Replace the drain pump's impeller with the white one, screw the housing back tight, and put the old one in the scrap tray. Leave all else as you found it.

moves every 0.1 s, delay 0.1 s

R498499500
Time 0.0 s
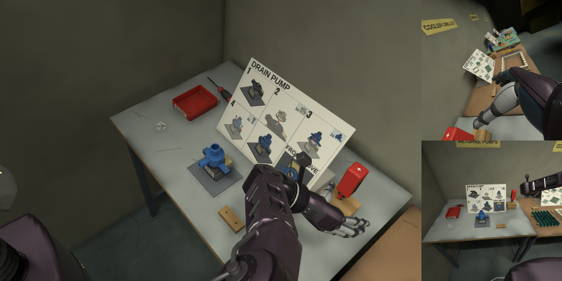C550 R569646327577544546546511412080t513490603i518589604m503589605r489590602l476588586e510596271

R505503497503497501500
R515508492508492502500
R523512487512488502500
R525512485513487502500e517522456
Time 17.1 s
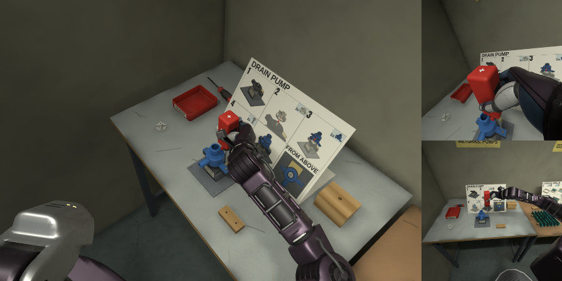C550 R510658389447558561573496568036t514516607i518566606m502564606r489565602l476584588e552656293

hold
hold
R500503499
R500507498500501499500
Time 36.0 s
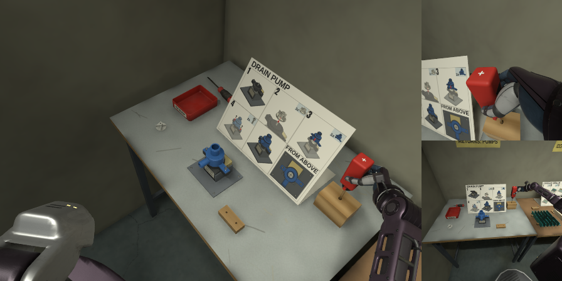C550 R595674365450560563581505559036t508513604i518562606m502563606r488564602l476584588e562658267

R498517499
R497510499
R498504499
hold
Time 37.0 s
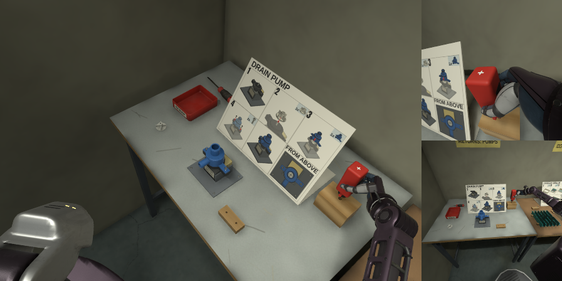C550 R595682365451560563581504559038t509513605i518563606m502564606r488565602l476584588e561661267

R498498499t501491499i500512499m500510499r500510500l500502499
Rt502481499i500520499m500520499r500518500l500502499
R499498499t503486500i500516499m501516499r501514500
Ri500508499r501508499l501501499
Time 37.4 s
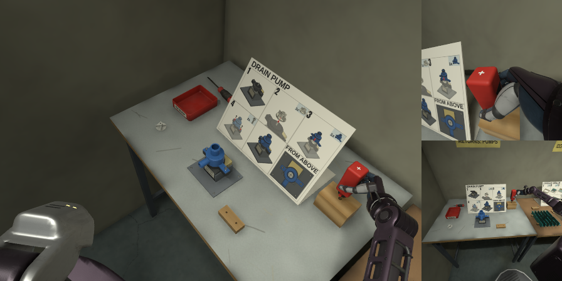C550 R595682365451560563581505559061t509502604i518576606m502575606r488576603l476586587e561661266

Rt502500500m501502500
Rt501501500
hold
R505496491l500500501
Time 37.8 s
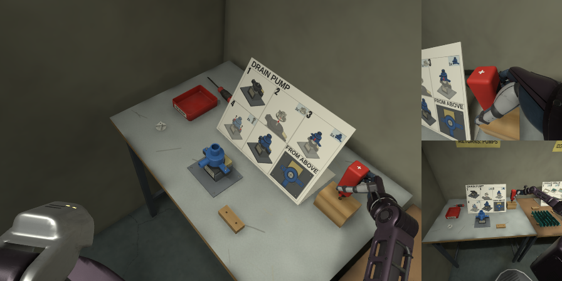C550 R595682365450560563581505559076t512495604i518584605m503584605r489584602l477587586e561661267

R516493477l500497502e505493486
R517490465l500496502
R507487460
R487486461
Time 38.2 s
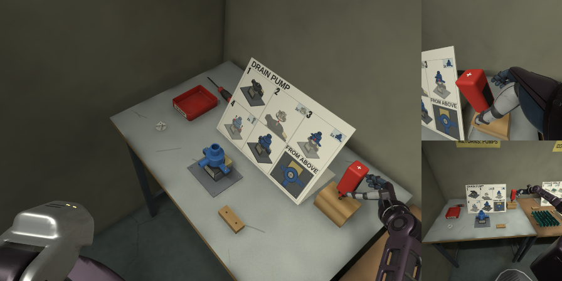C550 R600679357451560563581505559076t512495604i518584605m503584605r489584602l477584588e563659261

R468484463
R455486473500499499500
R449490486
R448494503
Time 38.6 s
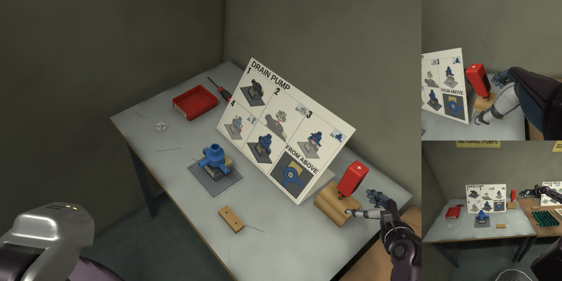C550 R590674343451560563581504558076t512495604i518584605m503584605r489584602l477581589e563656241

R448497520501499500500
R447500530
R446502534500499499500
R447503534500499499500
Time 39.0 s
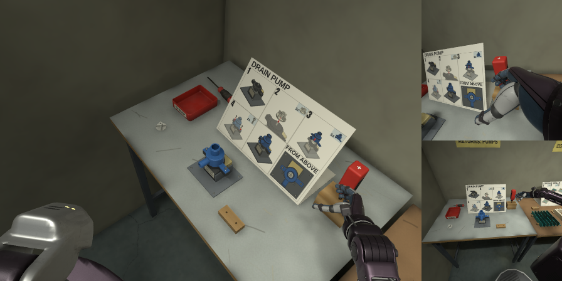C550 R570673348451560563581503559076t512495604i518584605m503584605r489584602l477581589e563656240

R447505534e496518537
R447505534
R448503533500499499500
R449502533
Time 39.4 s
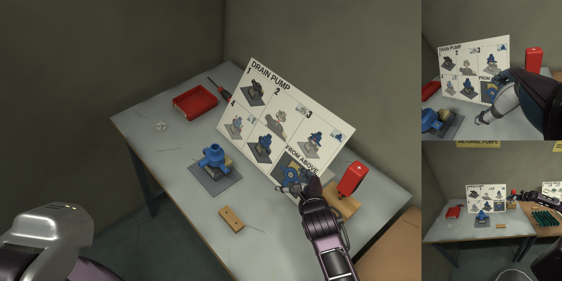C550 R549675363451561563580502560076t512495604i518584605m503584605r489584602l477581589e562664256

R448501534
R448502535501500499500e479513549
R448503534e476511547
R449503533e473509546
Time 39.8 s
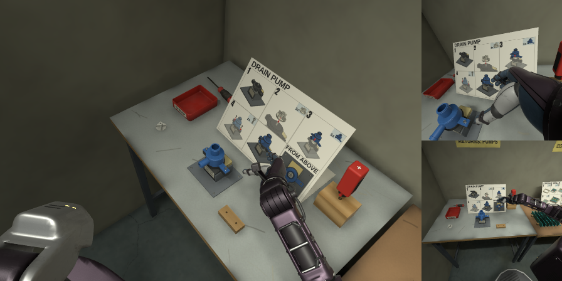C550 R529676377452561563580501560076t512495604i518584605m503584605r489584602l477581589e555671275

R451502532500500499500
R461502526
R478500514
hold
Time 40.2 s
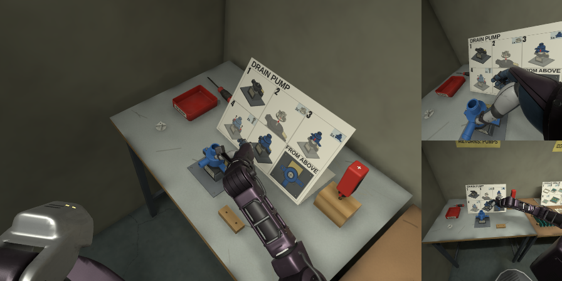C550 R510677390452562563580501560076t512495604i518584605m503584605r489584602l477581589e544674293

hold
hold
hold
hold
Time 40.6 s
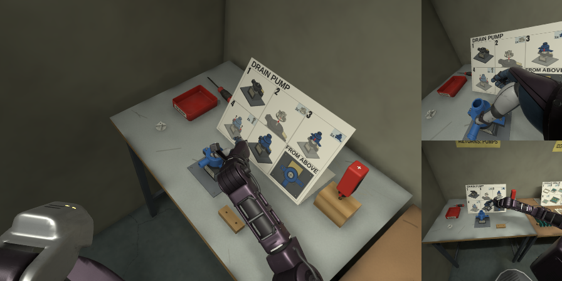C550 R509677391452562563580500560076t512495604i518584605m503584605r489584602l477581589e543674294

Rm500499500
Rt500498500i498501500m500488499r500493501l500501499
Rt501496500i497503500m501465486r500475496l501485503
Rt501495499i496504499m502457467r502453474l504461494
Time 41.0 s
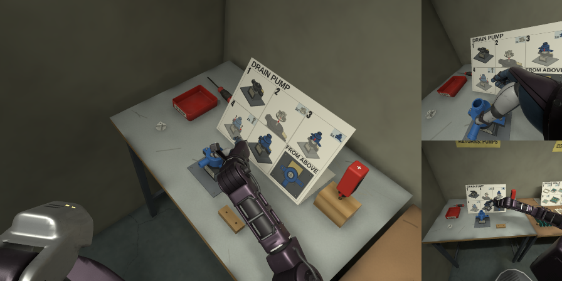C550 R509677391452561563580500560075t512495604i517585605m503580605r489582602l477581589e543674294

Ri497503499m502470462r502460459l505453472
Rm501488474r502479463l503472461
Rr501496481l501492471
Rm500499496l500502487
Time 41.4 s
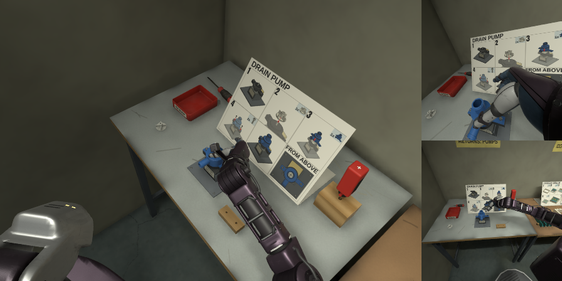C550 R509677391452562563580500560060t513490603i513588604m505537567r491534564l482532565e543674294

Rr500500498l500500495
R495508505t500516501i500488501r500500497
R489523513
R485531517i500488500
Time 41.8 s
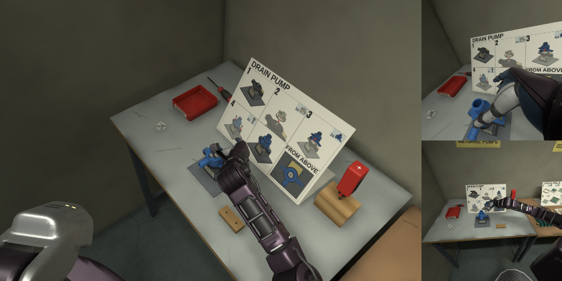C550 R508678391452561563580500560054t513494604i513585605m505536563r492533557l482533551e542674294

R486526516t500511500i500487501m500500499r500501499l501501499
R490516511501500499500t500502500i500497500e490504507
R494507506t500499500
R496502502
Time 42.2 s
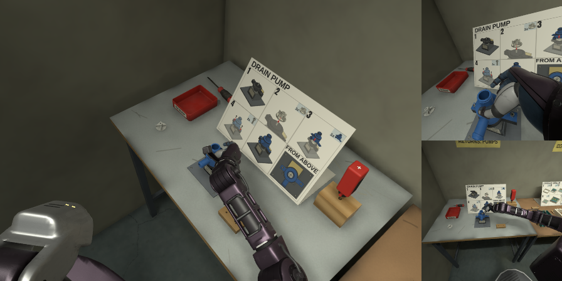C550 R504688398452562563580500561031t513509605i513570606m505536562r492534555l482533550e536679298

R497501501m500500501
hold
hold
hold
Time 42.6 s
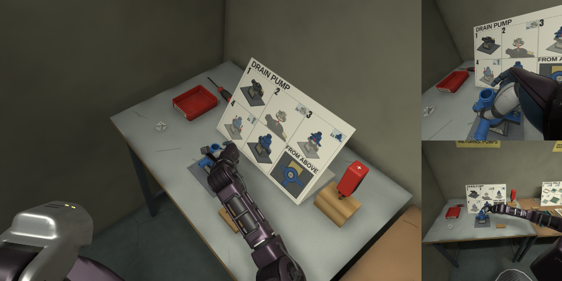C550 R503689399453561563580499560036t513506605i513573605m505536563r492534555l482533550e536679298

R498500500
R497501500499499501500
hold
R498500500
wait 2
Rt500505500i500494500
hold
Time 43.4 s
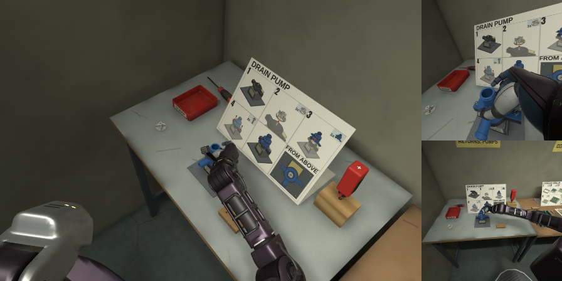C550 R502689399451562562579501561036t513506605i513573605m505536563r492534555l482533550e535679298

Ri500494500
Rt500504500i500495500
Rt499504500i499495500
Ri499495500
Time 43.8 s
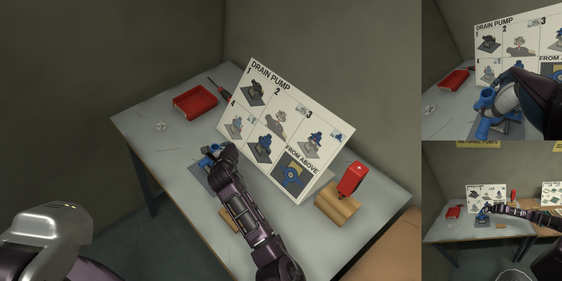C550 R502689399451562562579501561027t513511605i513566605m505536563r492534555l482533550e535679299

Rt500504500i500496500
Rt500504500i500496500
Rt500504500i500495500
Rt500505500
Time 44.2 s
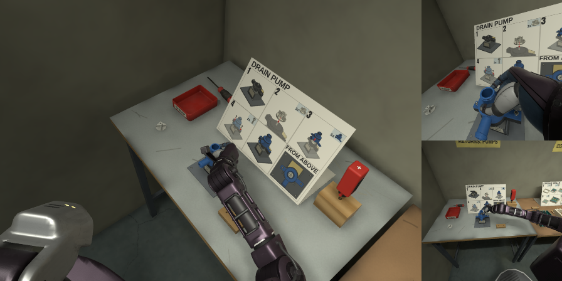C550 R502689399451562562579501561020t513516605i513560605m505536563r492534555l482533550e535679298

Rt500505500i500495500
Rt500502499i500497499
Rt500508498i501492498m500500498r500500499l500500499
Rt501513497i502487496m500500497r500500497l500500498
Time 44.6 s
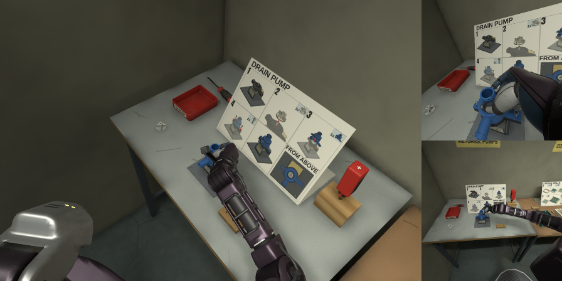C550 R502689399451562562579501561016t513518605i512558605m505536563r492534555l482533550e535679298

Rt501515496i502486496
Rt501515496i502486496m500500497r500500498l500500498
Rr500500498l500500498
Rt501514497m500500497r500500498
Rr500500498l500500498
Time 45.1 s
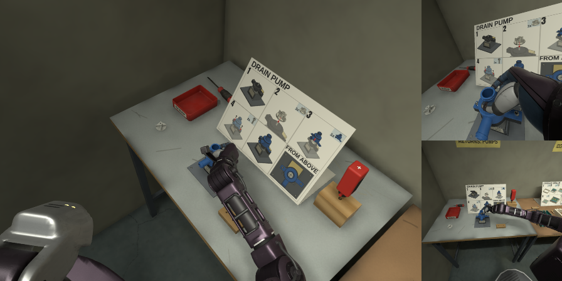C550 R502690399451562562579501561014t513520604i513557605m505537558r492534551l482533547e535679299

hold
R499497500m500500497r500500498l500501498
R499495500
R499492500
R498490499m500501498r500501499l500501499
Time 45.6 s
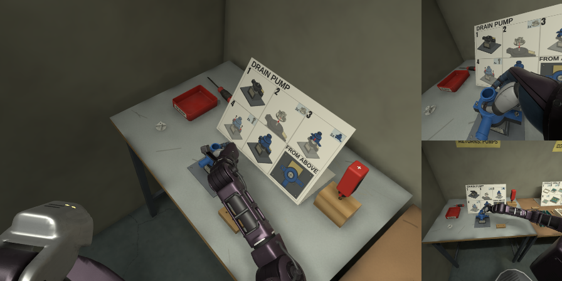C550 R502689399452562562579501561014t513520604i512557605m505537555r492534549l482534544e535678299

R498484499
R499478499
R499472500
R498472500r500501499
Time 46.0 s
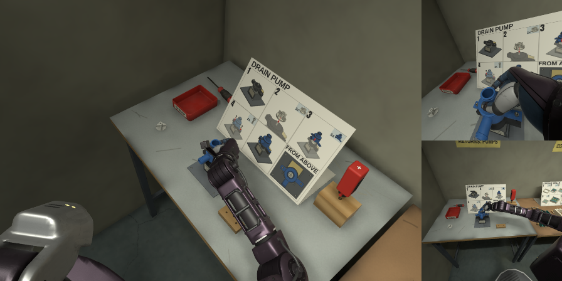C550 R502683399452562562579501561014t512520604i512557605m505538553r492535548l482535543e536676300

R498481500
R498492499
hold
hold
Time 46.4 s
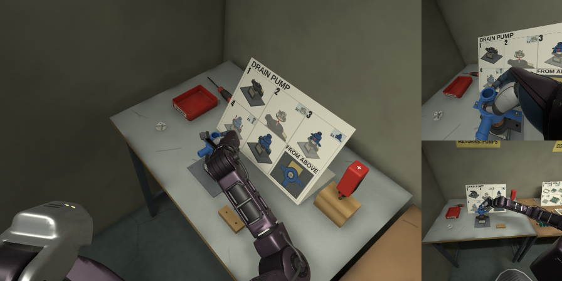C550 R502675399451562562579501561014t512520604i512557605m505538553r492536547l482535543e537672302

hold
hold
hold
R499500500
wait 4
R502503476e514504483
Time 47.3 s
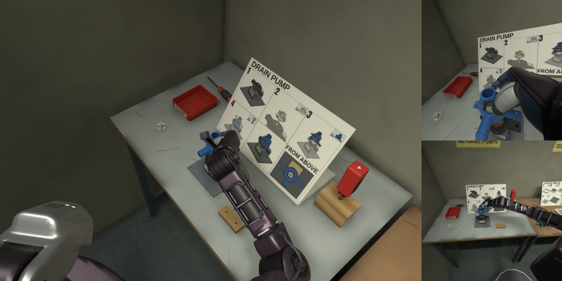C550 R502675399451562562579501561014t512520604i512557605m505538553r492536547l482535543e537672302

R506507453500499500500t501513497i502487497
R511511442499498500500t501512497i502488497
R513513443499497500500
R515516446
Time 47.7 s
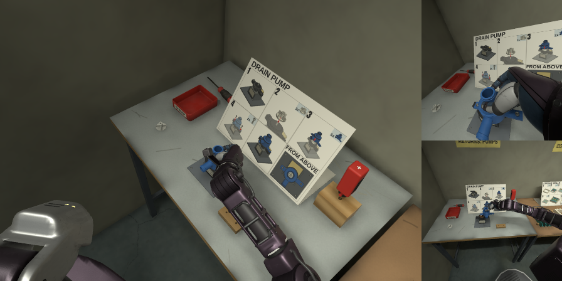C550 R505678384451562562579501562015t512520604i512557605m505538553r492536547l482535543e544676291

R516519447499498499500e523505444
R516522451e519502445
R514525458e513502448
R508531473e504507461
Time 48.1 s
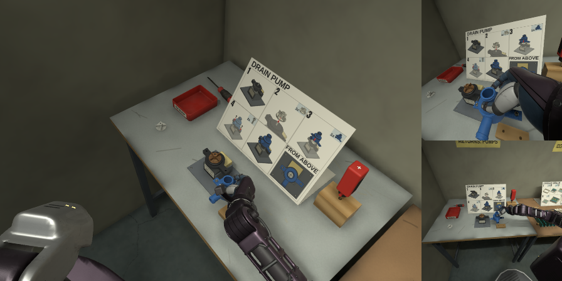C550 R511685363450563560577500564015t512520604i513557605m505538553r492536547l482535543e552679269

R503532487
R500524497499499500500
R500511500t502511498
R500503500
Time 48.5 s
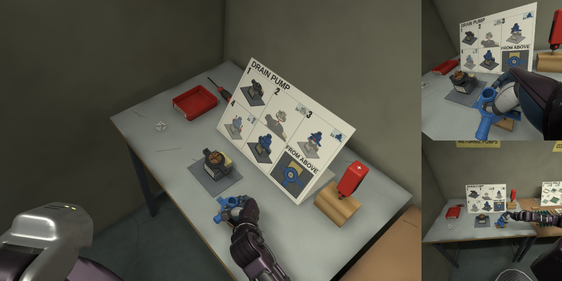C550 R514697356450563559577501564015t512520604i513557605m505538553r492536547l482535543e552682258

hold
hold
hold
hold
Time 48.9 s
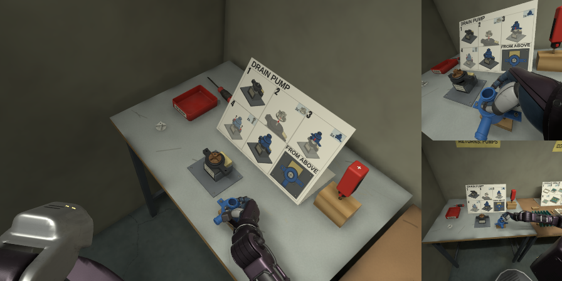C550 R514698356449563559577501564015t513519604i513556605m505538553r492536547l482535543e552682258

hold
R499500501
hold
hold
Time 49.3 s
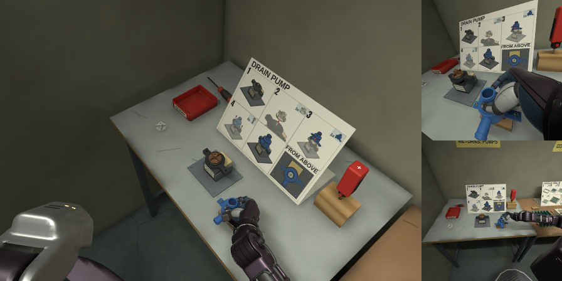C550 R514698356449563559577501564015t513519604i513556605m505538553r492536547l482535543e552682258

R499499500
hold
hold
hold
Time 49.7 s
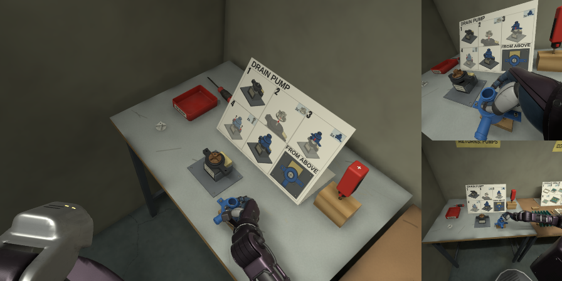C550 R514698356449563559577501564015t513519604i513556605m505538553r492536547l482535543e552682258

hold
R499504500500499500500
R499508501500498499500
R499511501
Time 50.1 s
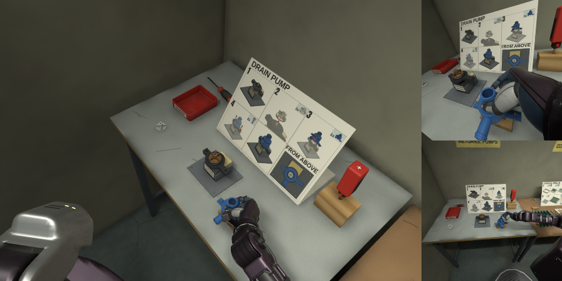C550 R514698356449563559576501565015t513519604i513556605m505538553r492536547l482535543e552682258

R499511501
R499509500
R499507500
R499504500
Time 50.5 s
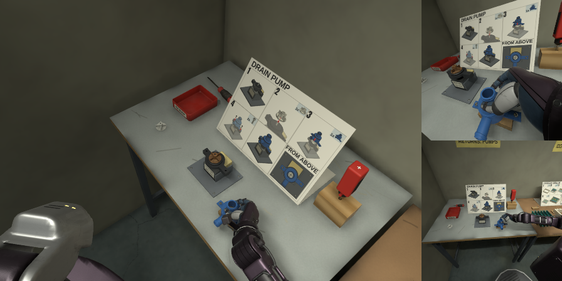C550 R514702356449563558575501566015t513519604i513556605m505538553r492536547l482535543e551684257

R499503500
hold
hold
hold
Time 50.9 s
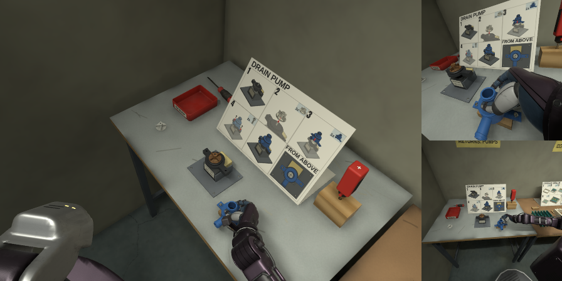C550 R514704356449563558575501566015t513519604i513556605m505538553r492536547l482535543e551684256

R499499500t500506499i501494499
Rt501500500i500499500
R499498500t500498500i500502500
R499498500t500496500i500504500
R499498500t500490500i500511500m500499502r500500501l500500501
R499498500t500489500i500513500m500499506r500499504l501498503
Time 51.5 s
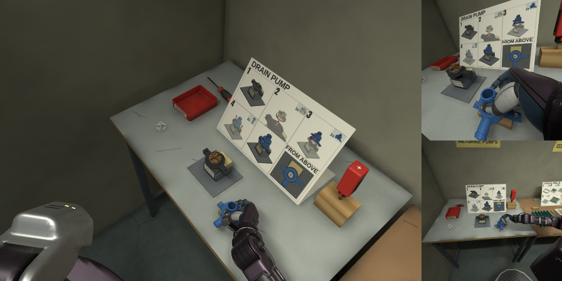C550 R514703356449563558575501566019t513517605i513559605m505538553r492536547l482535543e551684256

Rt500493500m500498506r500499503l500499503
Ri500504500m500500505r500499505l500498504
Rm500501504l500499503
Rm500501503r500499504l501499503
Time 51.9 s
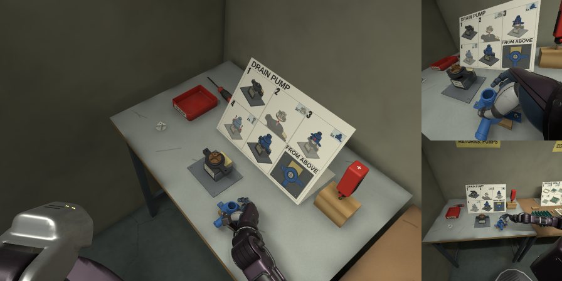C550 R514703356449563558575501566034t513507605i513571605m505536559r492534551l482534547e551684256

Rr500500502
R501493498t500505500i500495500m500500501r500500502
R504480496500499500500l500500501
R504475502500495499500i500495500
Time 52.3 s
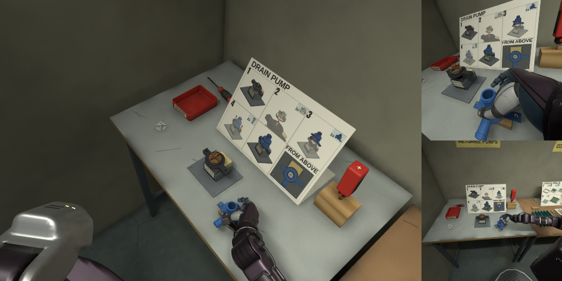C550 R514702356449563558575501566033t513508605i513570605m505537562r492534555l483533550e551684256

R499481517500490499500t500504500i500496500
R494490532499485499500t499500500i500499500e507481530
R490493540499483499500t500504499i501495499r500500499l500500499
R489494543499481499500t500502500i500499500l500501500
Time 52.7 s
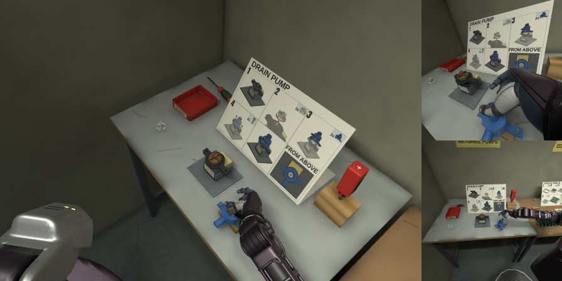C550 R514695361443564551567500574025t513513605i513565605m505537562r492534556l482533550e555677262

R488496544500481499500t500504500i500495500
R489496544500481499500t500501500i500501500l500500501
R489496543500481499500i500501500r500500501
R490496543500482498500t500499500
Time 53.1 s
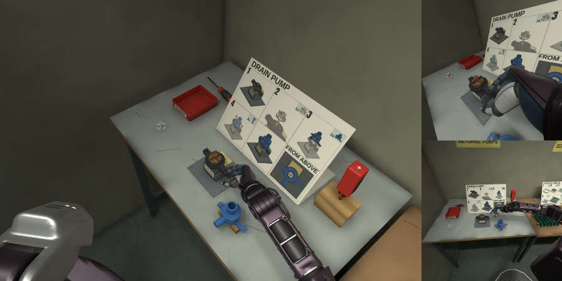C550 R510693378432565534545500589020t513516604i513561605m505537562r492534555l482533550e554668280

R489495544500482498500
R488497539500484498500l500500499
R489502530500487499500
R490507519500492499500
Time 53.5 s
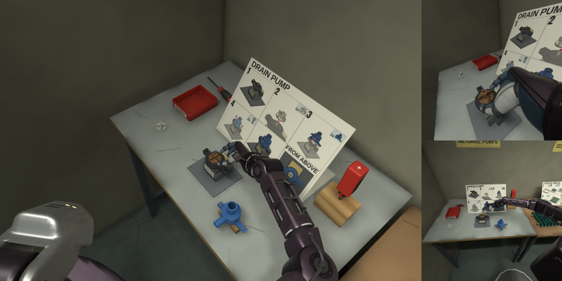C550 R506692395427567515521500598022t513515604i513563605m505537562r492534556l482533551e545662299

R490511508
R492511502
R495508499500500500500
R497504499
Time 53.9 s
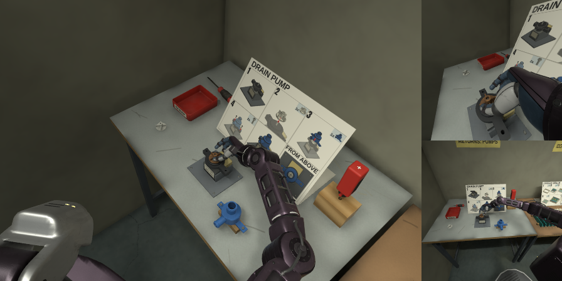C550 R503695400426567510514500599022t513515604i513563605m505537562r492534556l482533550e538665306

R498502499
hold
hold
hold
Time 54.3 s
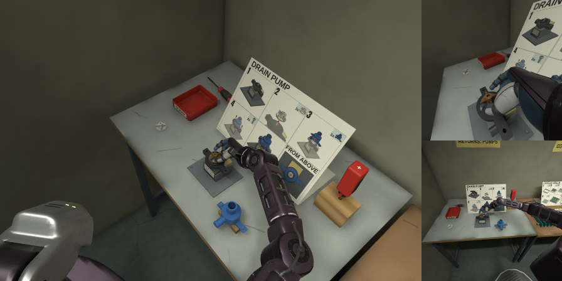C550 R502697400426567510514500599022t513515604i513563605m505537562r492534556l482533550e537665306

hold
Rt500505500i500495500
hold
Rt500505500i500495500
Rt500504500i500495500
Rt500504500i500495500
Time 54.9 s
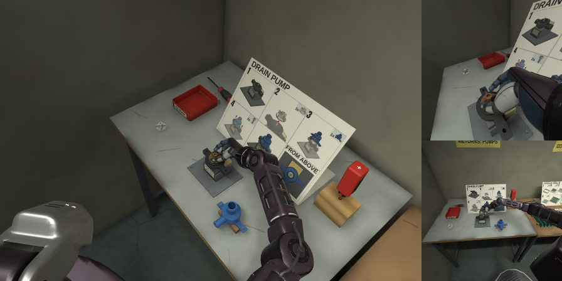C550 R502697400426567510514500599015t513520604i513559605m505537562r492534556l482533550e537665306

Rt500504500i500495500
Rt500504500i500495500
Rt499504500i500495500
Rt500504500i501495500
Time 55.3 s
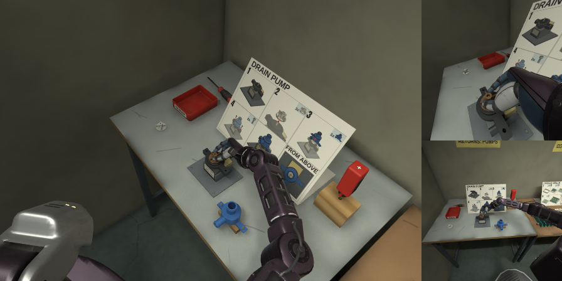C550 R502697400426567510514500599008t513524604i513553606m505537562r492534556l482533550e537665306

Ri501494500
Rt500503499i500496499r500500499
Rt501508498i501492497m500500498r500500497l500500498
Rm500500497l501500498
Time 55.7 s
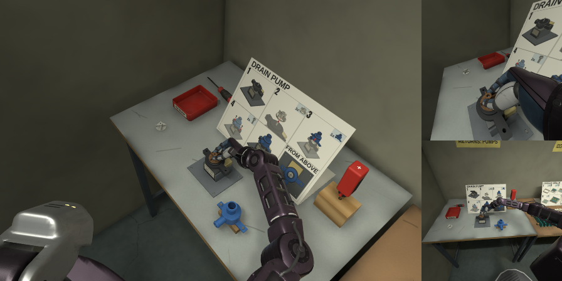C550 R502697400426567510514500599005t513526605i513549606m505537562r492534556l482533550e537665306

Rt501510497i502491497r500500497l501500498
Rm500500497l501500498
Rr500500498
Rm500500497r499500498l500500498
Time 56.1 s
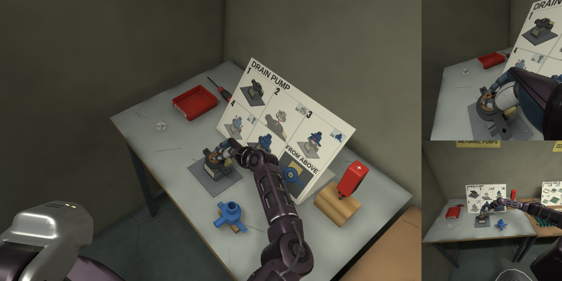C550 R502697400426567510514500599003t513527604i514549606m505537559r492534552l483533547e537665306

Rt500507499i500493498r499500498
R499496500t500505499i500494498r500501499l500501499
R499489499
R500484499t501506498r500501500
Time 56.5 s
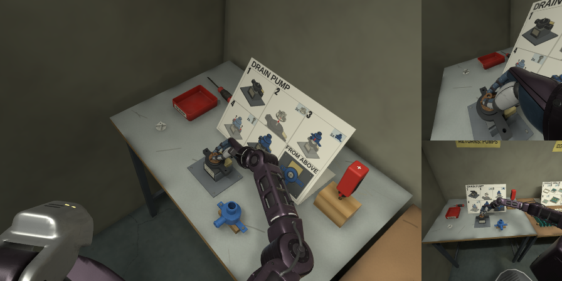C550 R502696400426567510514500599004t513526605i513549606m505537556r492534550l482533545e537665306

R504482499500501499500t501507498m500500501l500500501
R515484498500505498500
R531487496499510496500
R542491495498514495500e521483486
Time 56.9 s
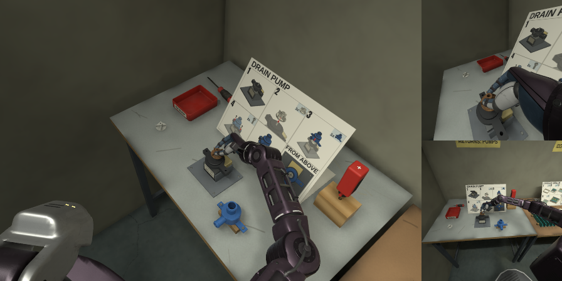C550 R505690400428568512516500599004t513526605i513549606m506537557r492535550l482534546e540661304

R547491495497515495500e520481485
R546492495497515494500e517483486
R546492495498515494500e515484487
R536494496498511495500e510488490
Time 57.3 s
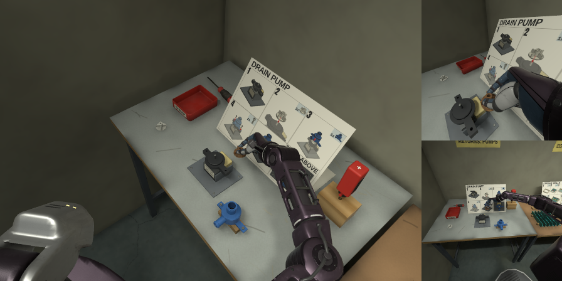C550 R524687398436573523536502593004t513526605i513549606m506537557r492535550l482534546e548655298

R518496498499506497500
R504499500
hold
R498500499500500500500
